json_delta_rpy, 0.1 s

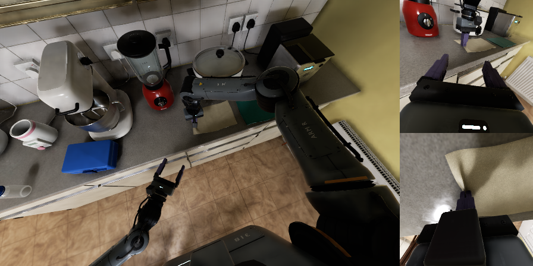R 565 -107 13, 0 1 -100, -5 -100 -1, 2. L 348 61 82, 76 -64 -14, -64 -76 0, 80. Base. Camera 214 -19 704, 36 -13 -92, -33 -94 0

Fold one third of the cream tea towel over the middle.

{"right": {"grip": 0.01}}
